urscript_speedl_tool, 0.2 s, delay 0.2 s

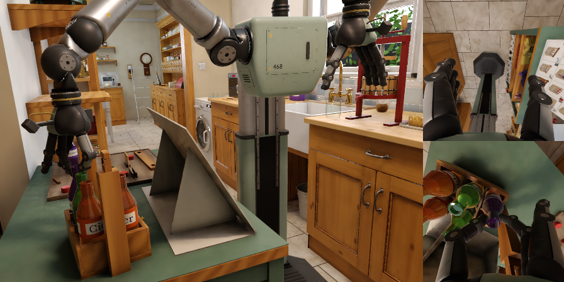R -313 211 667, -1 100 0, -87 -1 49, 16, tips 0 -18 144, 23 83 144, 0 16 146, -23 87 141. L 347 51 787, 0 100 0, -96 0 -29, 126, tips 0 76 145, 23 -74 147, 0 -74 147, -23 -74 147. Base. Camera 1227, -1 23 97, 100 5 0

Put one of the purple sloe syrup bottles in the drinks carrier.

speedl(in_tool([0.003, 0.000, -0.010, 0.00, 0.00, 0.00]), a=5) # right
rq_move(219) # right
set_thumb([0.000, -0.025, 0.005]) # right
set_index([0.000, -0.006, 0.005]) # right
set_middle([0.000, 0.041, 0.011]) # right
set_ring([0.000, -0.005, 0.005]) # right
speedl(in_tool([0.000, 0.000, 0.000, 0.00, 0.00, 0.00]), a=5) # left
rq_move(0) # left
set_thumb([0.000, 0.000, 0.000]) # left
set_index([0.000, 0.000, 0.000]) # left
set_middle([0.000, 0.000, 0.000]) # left
set_ring([0.000, 0.000, 0.000]) # left
set_base([0.000, 0.000, 0.00])
